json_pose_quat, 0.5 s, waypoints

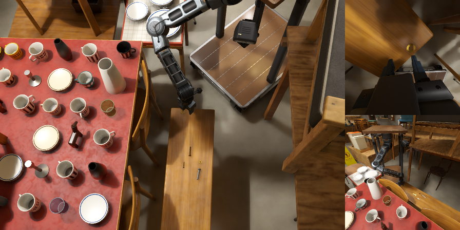R 739 151 482, -1 1 -100, 11 -99 -1, 46. Camera 1200 767 2265, -19 -33 -92, -76 65 -8
{"arm": {"position": [0.739, 0.151, 0.482], "rotation": [0.004, -0.998, -0.056, 0.006], "gripper": 0.046}}

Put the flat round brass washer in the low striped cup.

{"arm": {"position": [0.747, 0.139, 0.489], "rotation": [0.004, -0.998, -0.056, 0.007]}}
